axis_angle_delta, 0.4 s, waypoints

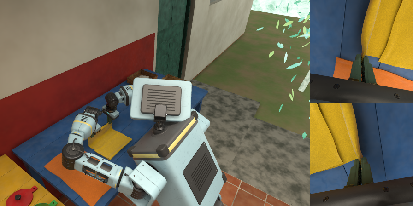R 597 -77 99, 21 -1 -98, 98 -2 21, 4. L 597 87 97, 21 -1 -98, -98 2 -21, 4. Base. Camera -262 712 1090, 43 -69 -59, -83 -56 5

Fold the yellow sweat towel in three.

right position: -7.2 0.0 0.4; rotation: 0.00 -1.00 0.00 8.5; gripper: 0.0
left position: -7.1 -0.1 0.5; rotation: -0.01 -1.00 0.00 8.6; gripper: 0.0
base: 0.0 0.0 0.0
